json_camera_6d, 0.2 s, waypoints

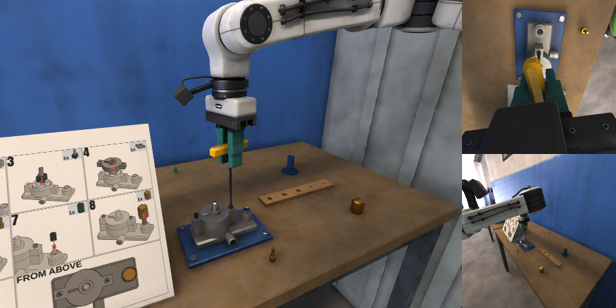R -1 9 455, 1 93 36, 63 28 -73, 20. Base. Camera 364, -2 -93 -37
{"arm": {"position": [-0.001, 0.009, 0.455], "rotation": [0.780, -0.238, 0.579, 0.626, 0.277, -0.729], "gripper": 0.020}, "base": [0.000, 0.000, 0.000]}

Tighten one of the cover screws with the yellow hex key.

{"arm": {"position": [-0.001, 0.011, 0.457], "rotation": [0.783, -0.242, 0.573, 0.621, 0.276, -0.733], "gripper": 0.000}, "base": [0.000, 0.000, 0.000]}
